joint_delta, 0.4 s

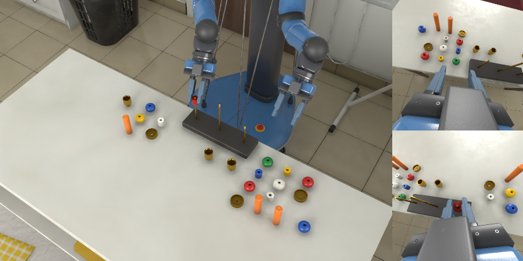R joints -44 20 88 -15 -66 20, 562 183 129, 64 30 -71, 42 -91 0, 21. L joints 46 -4 122 27 -82 -34, 454 460 149, 70 9 -71, 13 -99 0, 54. Torso joints 667. Camera 1276 888 1217, -44 -44 -78, -67 74 -4

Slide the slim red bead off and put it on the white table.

R500515548506439483497
